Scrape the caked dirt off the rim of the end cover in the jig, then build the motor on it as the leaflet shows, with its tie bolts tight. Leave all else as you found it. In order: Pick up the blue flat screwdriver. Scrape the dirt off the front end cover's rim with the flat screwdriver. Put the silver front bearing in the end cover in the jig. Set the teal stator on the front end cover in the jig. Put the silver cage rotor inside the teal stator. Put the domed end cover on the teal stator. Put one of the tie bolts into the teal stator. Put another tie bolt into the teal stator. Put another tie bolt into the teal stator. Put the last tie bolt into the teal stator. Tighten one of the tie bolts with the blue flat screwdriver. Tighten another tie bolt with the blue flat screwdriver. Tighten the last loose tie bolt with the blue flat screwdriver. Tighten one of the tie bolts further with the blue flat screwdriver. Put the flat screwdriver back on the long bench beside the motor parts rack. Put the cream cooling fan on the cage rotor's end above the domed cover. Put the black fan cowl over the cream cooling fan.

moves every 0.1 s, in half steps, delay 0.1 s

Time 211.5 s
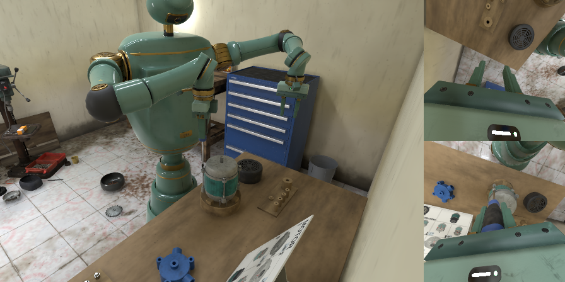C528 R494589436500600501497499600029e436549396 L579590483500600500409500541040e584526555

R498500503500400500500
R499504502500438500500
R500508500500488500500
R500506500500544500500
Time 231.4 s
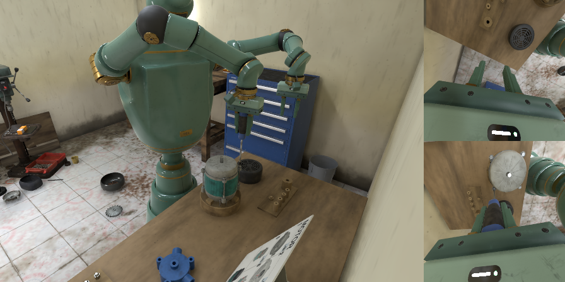C528 R528589441499600500404499529029e463507424 L579590483500600500409500541040e584525555

R493500503500382500500
R493500503500384500500
R494500498500384500500
R495500496500384500500
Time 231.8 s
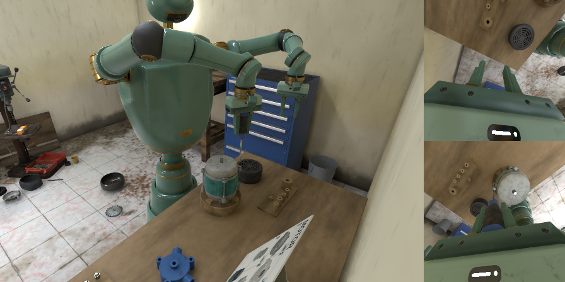C528 R527589442499600500412499453029e462514417 L579590484500600500409500541040e584525555

R495500496500384500500
R495498496500384500500
R497498498500382500500
R498500496498382499500
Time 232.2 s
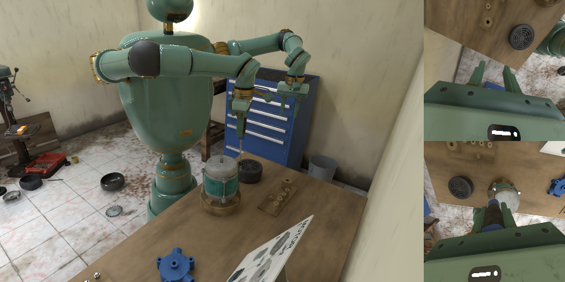C528 R526589441500600500494500400029e460526411 L579590483500600500409500541040e584525555

R499500494498384499500
R501500496499384502500
R502500497499382502500
R502500497500382500500
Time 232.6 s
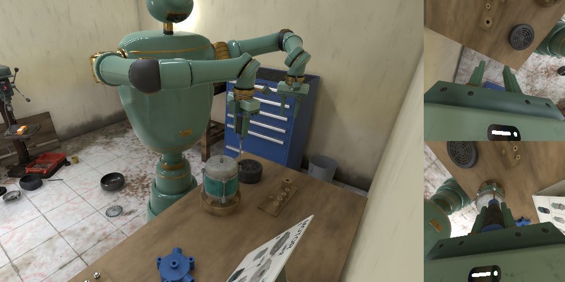C528 R526589440500600500574499433029e460536410 L579590483500600500409500541040e584525555

R502500497500384500500
R504500498498384499500
R504500501498384499500
R506498502500384500500
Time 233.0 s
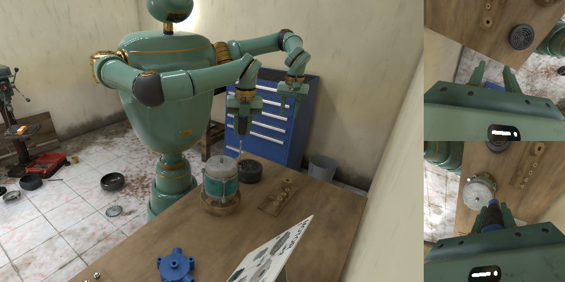C528 R527589439501600500600499504029e461543410 L579590483500600500409500541040e584525555

R505498504500384500500
R503500502500382500500
R502500504500382500500
R503500507500382500500
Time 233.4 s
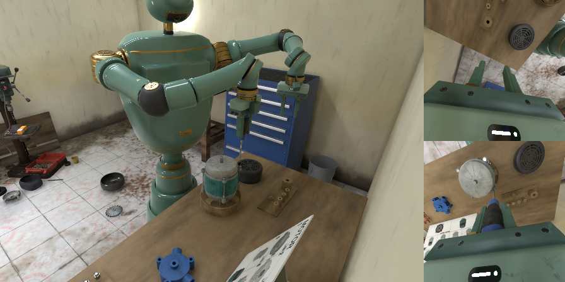C528 R528589439500600501549499587029e463552413 L579590483500600500409500541040e584525555

R503500507500384500500
R501500506500384500500e504514508
R498498506501384498500e500502500
R496498505501392498500e498500499
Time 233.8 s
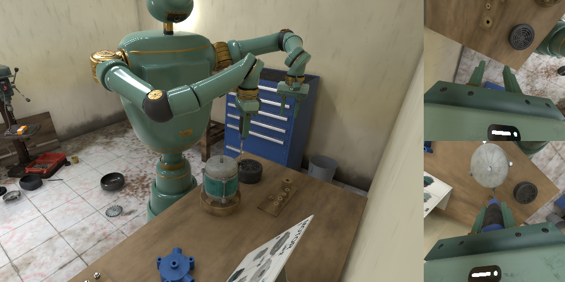C528 R528589440499600501463499593029e464556415 L579590484500600500409500541040e584525555

R498504503500434500500
R499508502500476500500
R499508502
hold
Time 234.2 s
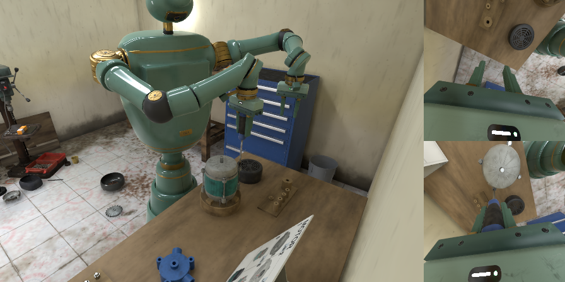C528 R528590441500600500437500577029e464557415 L579590484500600500409500541040e584525555

hold
R501508498502552501500
R501506496502602501500
R499506494500618500500
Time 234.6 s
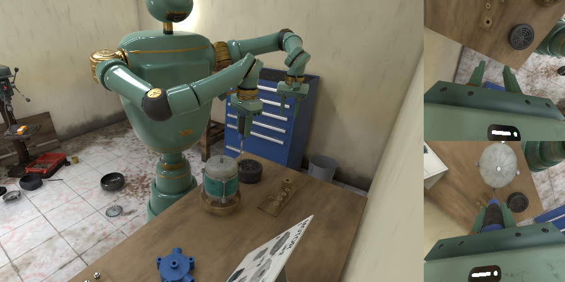C528 R528590440500600501469499595029e464553414 L579590484500600500409500541040e584525555

R498506496500618500500
R496506495500620500500
R495506496502620501500
R495506496502620501500
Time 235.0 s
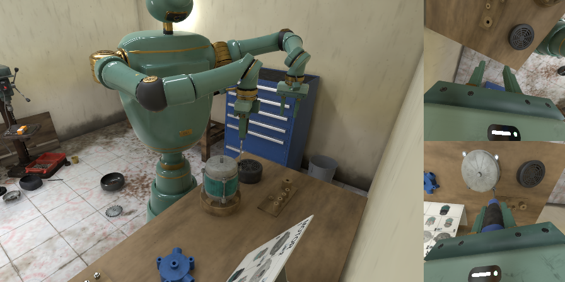C528 R528590439501600501555499584029e462544411 L579590484500600500409500541040e584525555

R494508498500620503500
R494506501500620503500e498470499
R494506501502618501500
R494506501502618501500
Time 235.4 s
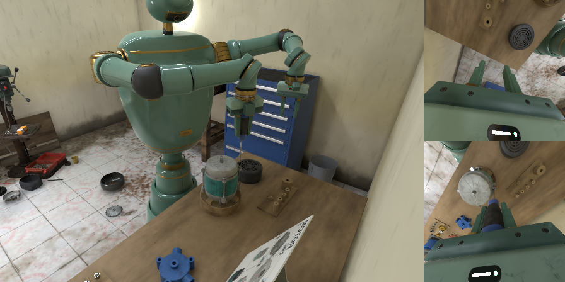C528 R527590439501600500600499510029e461536410 L579590484500600500409500541040e584525555

R493506503502620501500
R494506505502622501500
R495506506502620501500
R495506506502622501500
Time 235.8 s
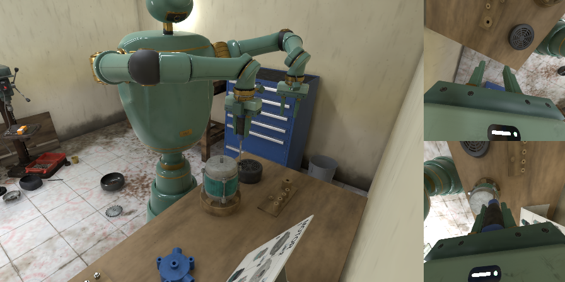C528 R526590440501600499570499428029e460526411 L579590484500600500409500541040e584525555

R495506506502620501500
R498506506502620501500
R500506507502620501500
R500506507502620501500e509452531
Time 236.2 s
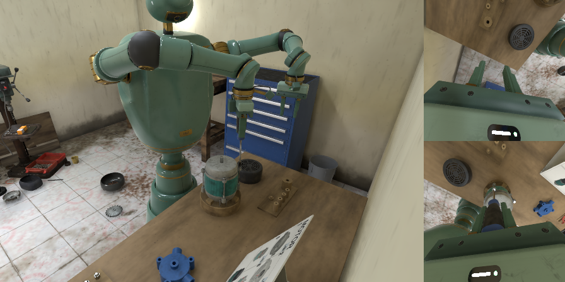C528 R526590441501600499487499401029e461516415 L579590484500600500409500541040e584525555

R501506506502620501500
R504506505502622501500e510472527
R504506505500622500500e509492514
R503506502500618500500e506506502
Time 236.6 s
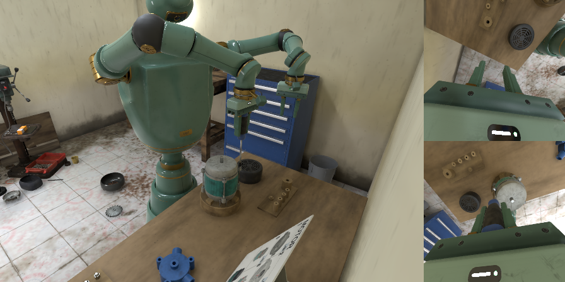C528 R527590442499600499415499448029e462509421 L579590484500600500409500541040e584525555

R504506501503620500500e504510498
R503506500503620500500
R504506501500622500500
R503506500500620500500
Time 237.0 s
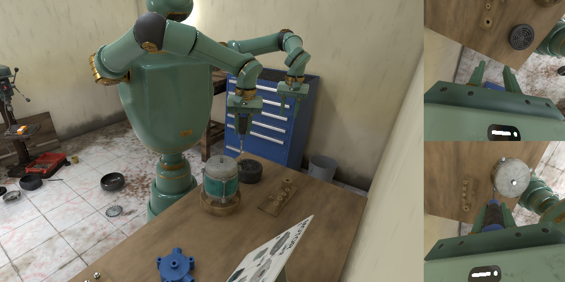C528 R528590441499600500406499535029e464507424 L579590483500600500409500541040e584525555

R503506500500610500500e513464547
R501502498500570500500
R500498500500520500500
R499496502500458500500
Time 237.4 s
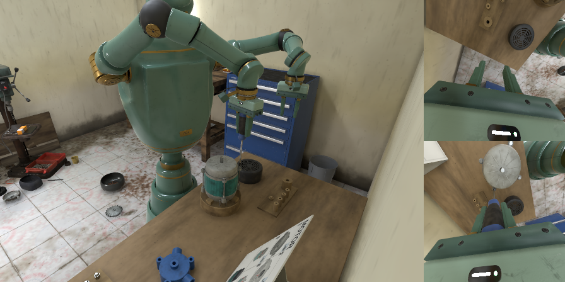C528 R528590441499600500435499576029e465502430 L579590484500600500409500541040e584525555

R496496502500408500500
R493498503500386500500
R494500501500384500500
R494500501500384500500
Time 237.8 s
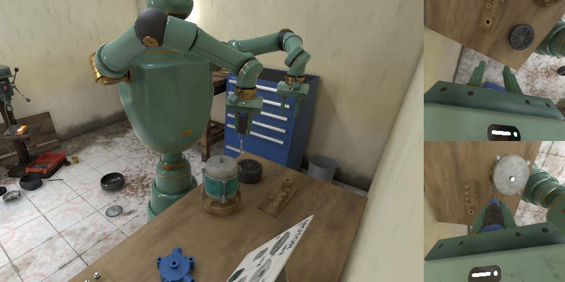C528 R528589441499600500400499507029e463509422 L579590483500600500409500541040e584525555

R494500501500384500500
R494500501500384500500
R494500498500382500500
R495500496499384502500
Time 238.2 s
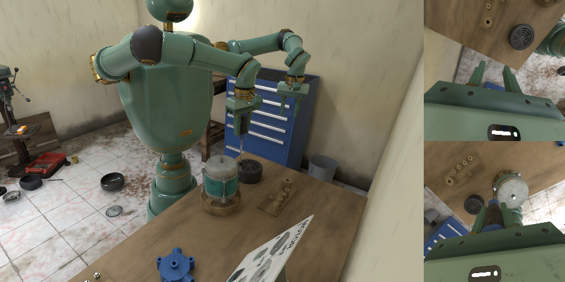C528 R527590441500600499432500427029e461518414 L579590484500600500409500541040e584525555

R495498496499382502500
R496498495500382500500
R496500495500384500500
R498500496500382500500
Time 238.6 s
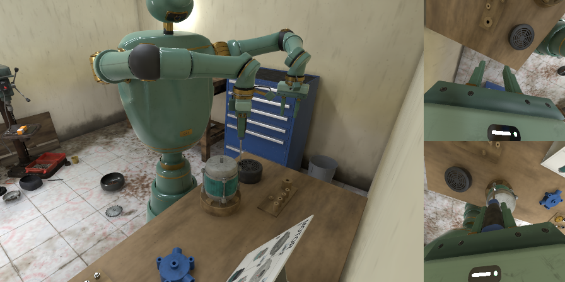C528 R526589441500600499516499401029e460528410 L579590484500600500409500541040e584525555

R501500496500384500500
R502500497500384500500
R505500496498384499500
R504500498498384499500
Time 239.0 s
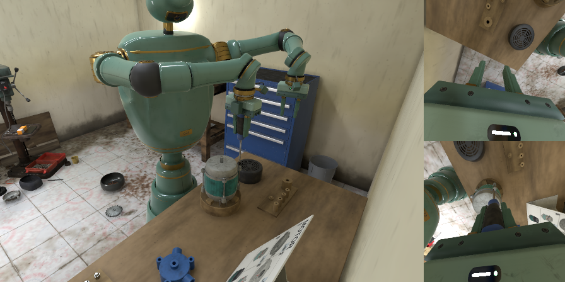C528 R526589440501600500587499451029e460538409 L579590483500600500409500541040e584525555

R503500500500384500500
R504500501500384500500
R504500501500384500500
R503498502500384500500
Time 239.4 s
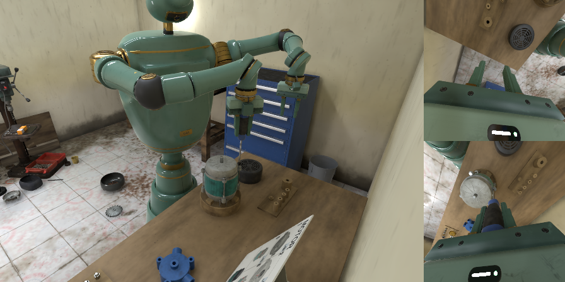C528 R527590439500600501593499537029e462546411 L579590483500600500409500541040e584525555

R505498504498384499500
R504500505500382497500
R503500507500382500500e509546519
R501500506500384500500e509530514
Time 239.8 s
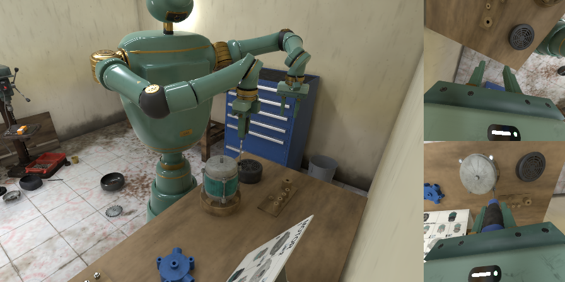C528 R528589440500600501529499596029e464555414 L579590483500600500409500541040e584525555

R501500506500382500500e504508505
R498500506500382500500e502498501
R498500506500392500500
R496502505500432500500
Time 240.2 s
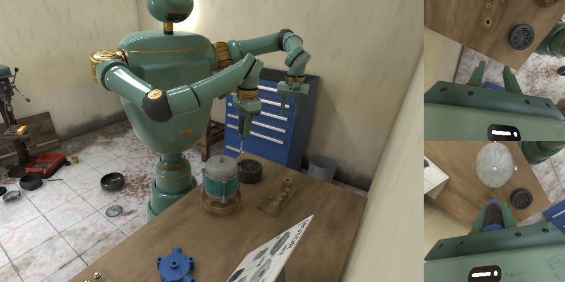C528 R528590440499600501445499584029e465557415 L579590483500600500409500541040e584525555

R499506502
hold
hold
hold
R501506498500550500500
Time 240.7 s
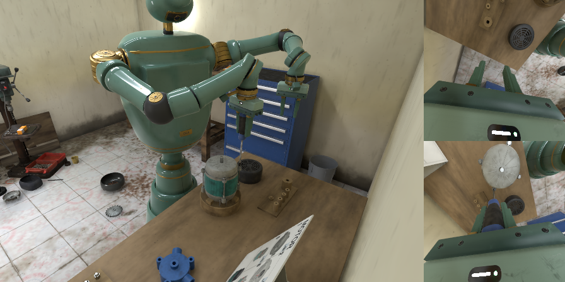C528 R528590441499600500437499578029e465558416 L579590484500600500409500541040e584525555

R502506497500600500500
R501508496500618500500
R499508494500620500500
R497508493502618501500
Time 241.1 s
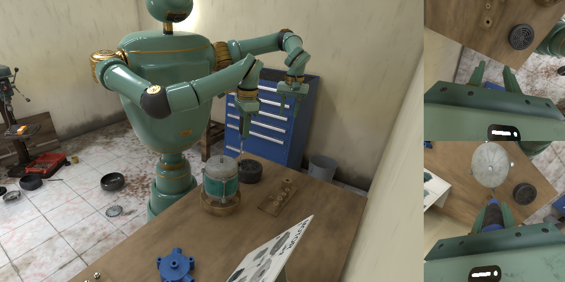C528 R528590440500600500502500600029e463550413 L579590484500600500409500541040e584525555

R496508492502620501500
R494508495500620500500e494470491
R494508498500620500500
R494508498502622501500
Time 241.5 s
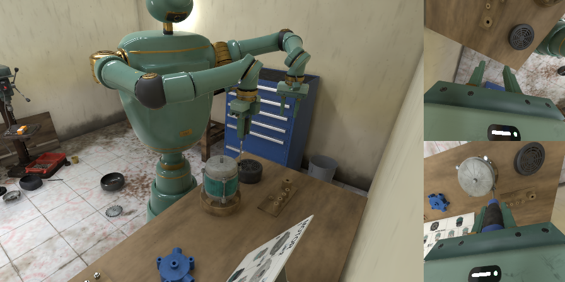C528 R527590439502600500579499561029e461542410 L579590484500600500409500541040e584525555

R494508498502620501500
R493508500502620501500
R493508503502620501500
R493508503502620501500
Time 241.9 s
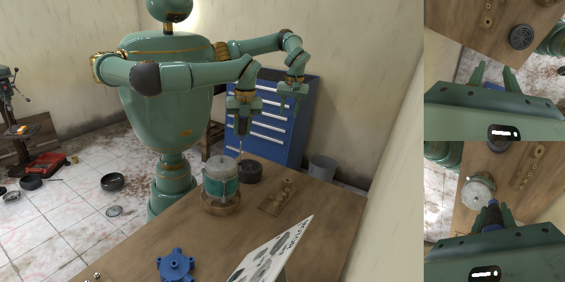C528 R526590439502600500597498476029e460532410 L579590484500600500409500541040e584525555

R495508504502620501500
R496508505502620501500
R497508508500618503500
R497508508502620501500
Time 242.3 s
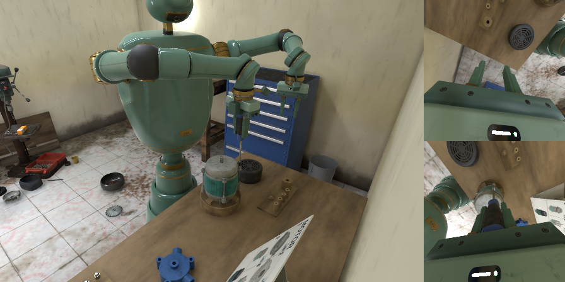C528 R526590440501600499552499414029e460525411 L579590484500600500409500541040e584525555

R500508507502620501500
R500506507502622501500
R501506506502618501500
R503506507502620501500
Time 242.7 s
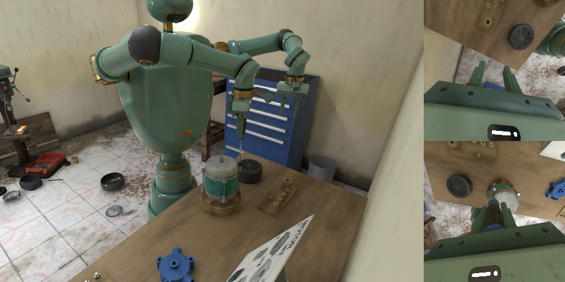C528 R526590441500600499455499411029e461513418 L579590484500600500409500541040e584525555

R504506505502620501500e511476525
R505506504500620500500e509496511
R505506504500618500500e506504505
R504506501503618500500
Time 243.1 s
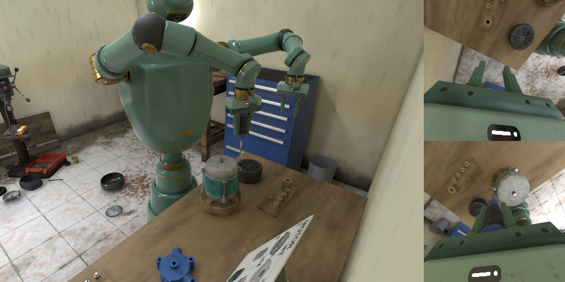C528 R527590442499600499402499480029e463509421 L579590484500600500409500541040e584525555

R506506499503620500500
R506506499500620500500
R504506498500612500500e513466547
R501502498500570500500
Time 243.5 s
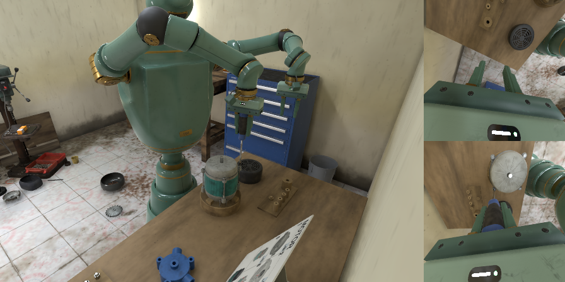C528 R528590441499600500422499563029e465503429 L579590484500600500409500541040e584525555

R500498500500518500500
R496498502500456500500e494518474
R495498504500408500500
R494498501500388500500
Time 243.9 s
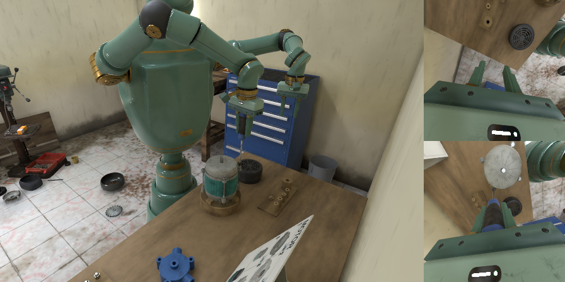C528 R528590441499600500419499559029e464505426 L579590484500600500409500541040e584525555

R494498501500384500500
R493498500500382500500
R493498500500382500500
R494500498502384501500
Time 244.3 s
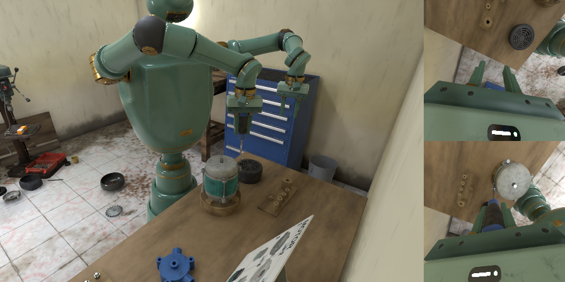C528 R527590442499600499403499474029e462514417 L579590484500600500409500541040e584525555

R494500498500384500500
R495500496500384500500
R495500496500382500500
R496500495500384500500
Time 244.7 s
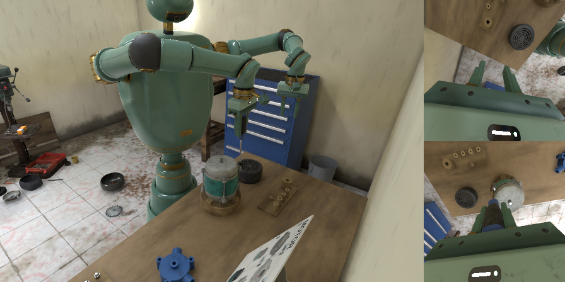C528 R526590441500600500460500408029e460524412 L579590484500600500409500541040e584525555

R499500494500382500500
R502500494498384499500
R502498494498384499500
R501498496500382500500
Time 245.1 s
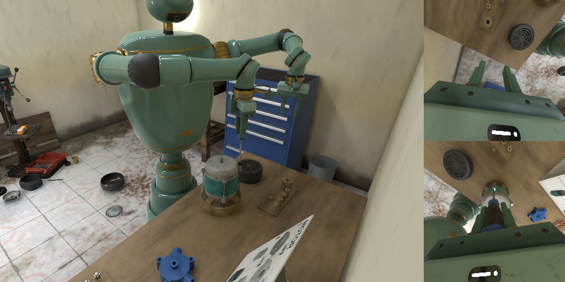C528 R526590440501600500547499412029e460534409 L579590483500600500409500541040e584525555

R502500497500382500500
R504500498498384499500
R506500499498384499500
R507500500498384499500
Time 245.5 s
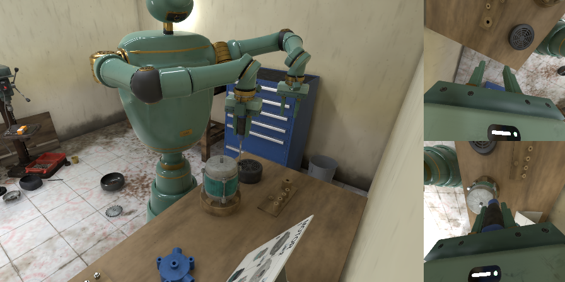C528 R526590439501600500598499481029e461543410 L579590483500600500409500541040e584525555

R506498502500382500500
R505498504500382500500
R504500505500382500500
R504500505498382499500
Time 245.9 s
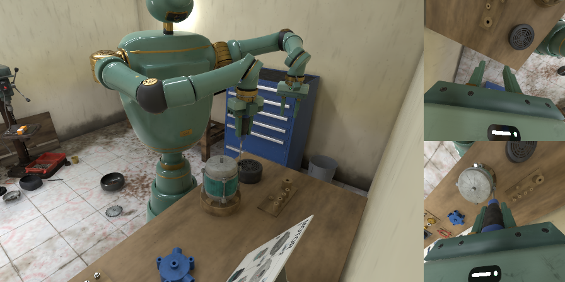C528 R528590439500600501575499566029e463551412 L579590483500600500409500541040e584525555

R503500507498384499500
R500500507500384500500
R500498507500384500500e504516508
R500498507500382500500e502498501
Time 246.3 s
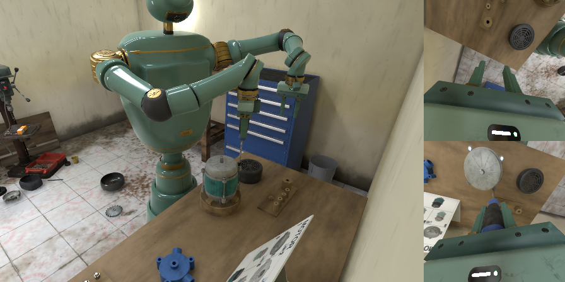C528 R528590440500600501508499600029e464556415 L579590484500600500409500541040e584525555

R497500508500392500500
R496504505500434500500
R499508502500476500500
R500506500
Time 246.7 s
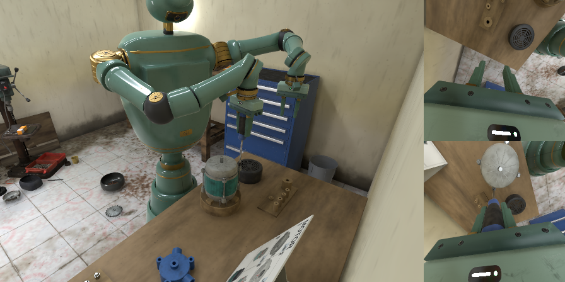C528 R528590441499600500437499578029e465558416 L579590484500600500409500541040e584525555

hold
hold
R500506497500550500500
R501506496500600500500
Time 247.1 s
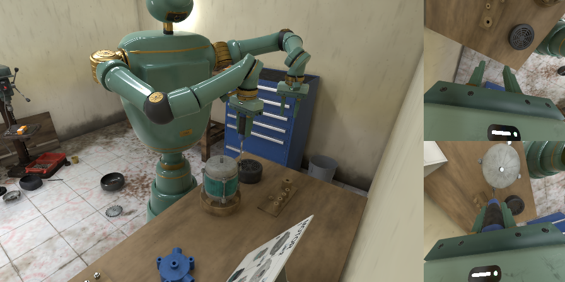C528 R528590441500600500449499586029e465557415 L579590484500600500409500541040e584525555

R499506494502618501500
R497506493502620501500
R496506495500620503500
R495506496500618503500
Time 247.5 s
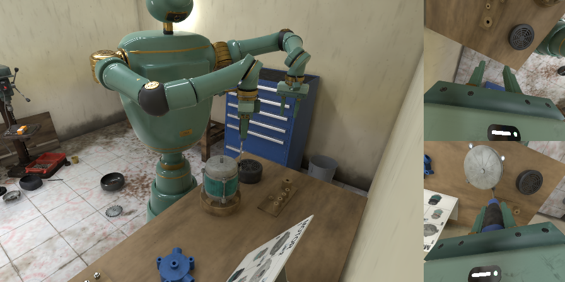C528 R528590440501600501534499594029e463548412 L579590484500600500409500541040e584525555

R495506496500620503500
R492506497502620501500
R491506499502620501500
R493506500503622502500e497468498
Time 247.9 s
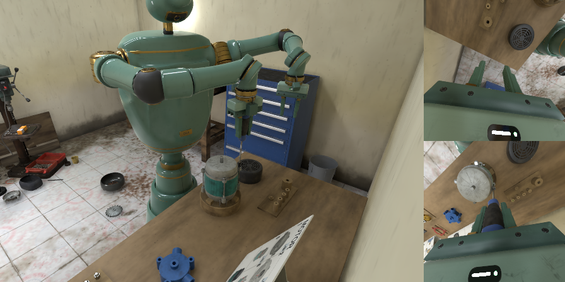C528 R527590439502600500595498531029e461538410 L579590484500600500409500541040e584525555

R494506501503620502500
R493506503502620501500
R492506504502620501500
R495506504502620501500
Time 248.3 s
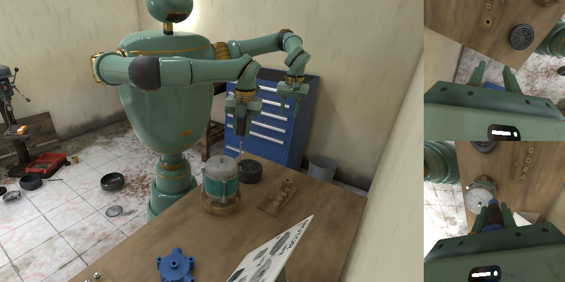C528 R526590440502600499584498445029e460529410 L579590484500600500409500541040e584525555

R496506505502620501500
R495506506502620501500
R498506506502620501500
R500506507502622501500
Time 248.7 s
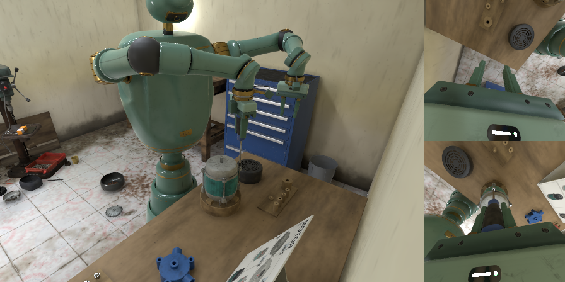C528 R526590441500600499510499401029e460520413 L579590484500600500409500541040e584525555

R500506507500622500500
R500506507500620500500
R504506505500620500500
R505506504502620501500e509480521
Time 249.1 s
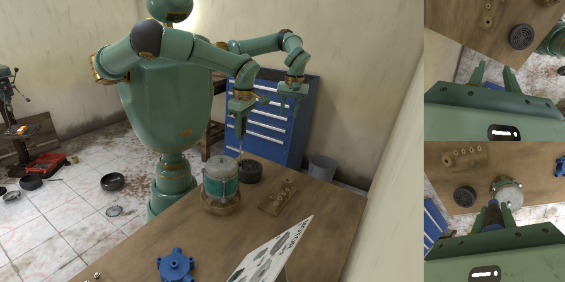C528 R527590441500600499429499430029e462511419 L579590484500600500409500541040e584525555

R505506504500622500500e507496510
R504506501500618500500e505500506
R506506499501620498500
R504506498501620498500
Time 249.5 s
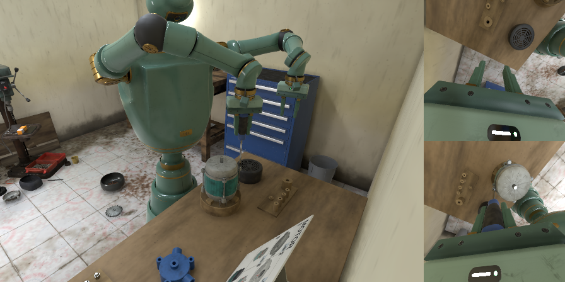C528 R528590441499600500401499513029e463508423 L579590484500600500409500541040e584525555

R504506498500620500500
R504506498499612502500e513468547
R503502500499570502500
R500498503500520500500
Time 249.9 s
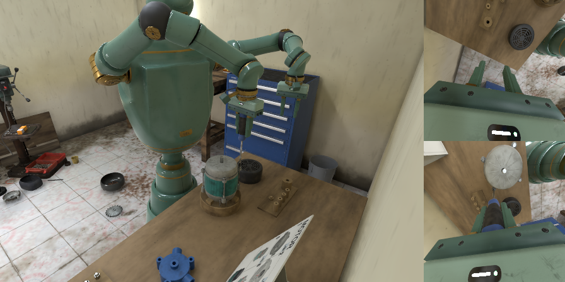C528 R528590441499600501435499576029e465502431 L579590484500600500409500541040e584525555

R498498503500458500500e495516476
R496498502500410500500
R494498501500392500500
R492498501500388500500
